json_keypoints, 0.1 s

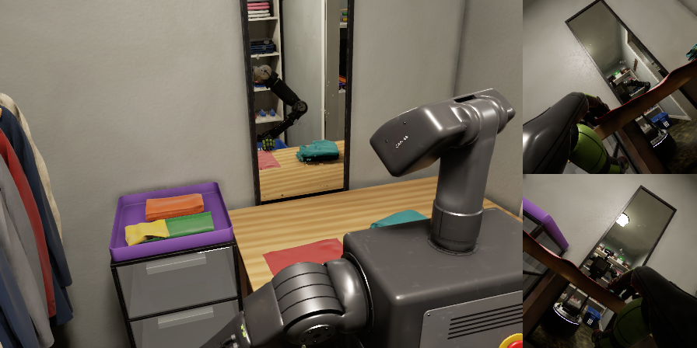R 434 -105 776, 82 20 -53, 52 12 85, 69, tips 15 8 125, 21 95 127, 4 90 125, -13 89 122, -27 90 109. L 430 135 776, 84 -15 -53, -52 10 -85, 66, tips 15 -7 124, 21 -88 125, 4 -89 125, -13 -87 121, -28 -87 109. Base. Camera -412 358 1580, 90 -17 -40, -21 -98 -6
{"right": {"points": [335.7, -128.7, 840.3, 411.2, -110.1, 738.6, 457.5, -99.3, 814.0], "thumb": [15.0, 8.4, 124.6], "index": [20.9, 94.7, 127.4], "middle": [4.0, 90.3, 125.2], "ring": [-12.7, 88.6, 121.6], "little": [-27.3, 90.2, 108.9]}, "left": {"points": [330.1, 153.5, 839.3, 408.0, 139.0, 739.4, 452.6, 130.8, 812.5], "thumb": [15.4, -7.5, 124.3], "index": [20.7, -88.3, 125.3], "middle": [4.0, -88.6, 125.2], "ring": [-12.6, -87.3, 121.4], "little": [-27.5, -87.4, 109.0]}, "base": [0.0, 0.0, 0.000]}

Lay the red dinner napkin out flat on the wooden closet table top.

{"right": {"points": [338.4, -128.0, 846.4, 417.6, -108.6, 750.8, 456.5, -99.5, 814.1], "thumb": [15.0, 18.4, 124.6], "index": [20.9, 90.7, 125.4], "middle": [4.0, 78.3, 125.2], "ring": [-12.7, 76.6, 121.6], "little": [-27.3, 78.2, 108.9]}, "left": {"points": [334.9, 153.3, 845.4, 415.1, 138.4, 749.3, 455.1, 131.1, 814.8], "thumb": [15.4, -17.5, 124.3], "index": [20.7, -82.4, 125.3], "middle": [4.0, -84.6, 125.2], "ring": [-12.6, -82.3, 121.4], "little": [-27.5, -84.4, 109.0]}, "base": [-0.2, 0.0, 0.000]}
